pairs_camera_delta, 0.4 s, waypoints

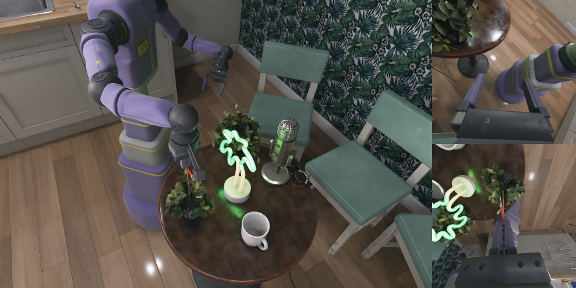R -81 50 739, -7 59 80, -86 37 -35, 2. L -18 -234 1213, -35 93 -9, -93 -34 10, 68. Camera 1591, 2 -67 -74

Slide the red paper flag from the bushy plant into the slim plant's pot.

R: position x=-1 y=+45 z=+49 rotation rx=+0.7 ry=+0.2 rz=+0.5 grip=-2 | L: position x=+0 y=+0 z=+0 rotation rx=-0.1 ry=+0.0 rz=+0.0
